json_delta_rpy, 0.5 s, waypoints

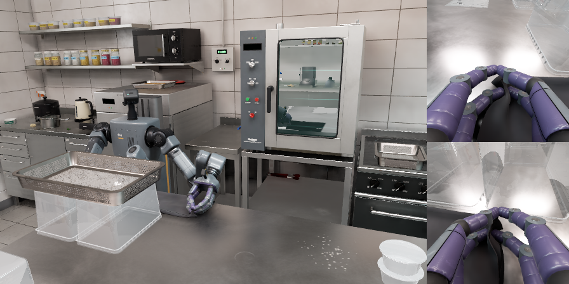R 614 322 33, 84 21 -50, 23 -97 -3, 0, tips 22 -4 177, 22 8 178, -22 -6 170, -22 -25 174. L 614 721 32, 87 -1 -50, 0 -100 3, 0, tips 22 4 177, 22 -8 178, -22 5 171, -22 26 174. Camera 1787 1348 705, -88 -40 -27, -41 91 -3

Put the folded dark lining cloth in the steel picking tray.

{"right": {"position": {"x": -4.7, "y": 1.9, "z": 22.4}, "rotation": {"roll": -1.8, "pitch": 0.1, "yaw": -0.1}, "thumb": {"thumb_x": 0.0, "thumb_y": 30.6, "thumb_z": -19.2}, "index": {"index_x": 0.0, "index_y": -45.8, "index_z": -30.7}, "middle": {"middle_x": 0.0, "middle_y": -26.0, "middle_z": -19.0}, "ring": {"ring_x": 0.0, "ring_y": 35.7, "ring_z": -16.4}}, "left": {"position": {"x": -5.7, "y": 0.0, "z": 21.7}, "rotation": {"roll": 1.4, "pitch": 0.4, "yaw": 0.0}, "thumb": {"thumb_x": 0.0, "thumb_y": -30.8, "thumb_z": -19.2}, "index": {"index_x": 0.0, "index_y": 45.8, "index_z": -30.8}, "middle": {"middle_x": 0.0, "middle_y": 27.1, "middle_z": -19.0}, "ring": {"ring_x": 0.0, "ring_y": -38.5, "ring_z": -17.3}}}
